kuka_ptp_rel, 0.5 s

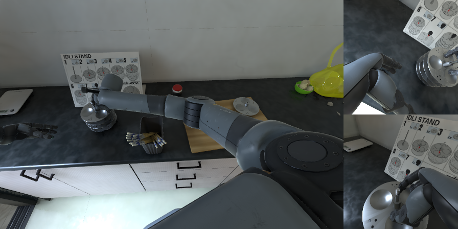R joints 58 17 -58 65 41 -46 71, 714 88 133, -4 50 -87, 100 -1 -5, 25, tips 17 18 124, 26 74 125, 6 44 71, -13 40 64. L joints 57 71 -81 66 -40 48 -160, 625 273 149, -22 -79 -57, -81 -18 56, 96, tips 17 13 122, 29 -106 123, 6 -107 125, -18 -107 121. Torso joints 754. Camera 119 -34 653, 57 -28 -77, -44 -90 0

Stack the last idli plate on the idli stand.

R: PTP_REL {A1 -0.39, A2 1.87, A3 0.77, A4 2.32, A5 0.68, A6 -1.00, A7 -0.52}
R: GRIP(24.5)
R: SET_middle({middle_x 0.0, middle_y -0.2, middle_z 1.4})
R: SET_ring({ring_x 0.2, ring_y 0.2, ring_z 1.1})
L: PTP_REL {A1 0.05, A2 0.06, A3 -0.03, A4 0.16, A5 -0.09, A6 -0.08, A7 0.13}
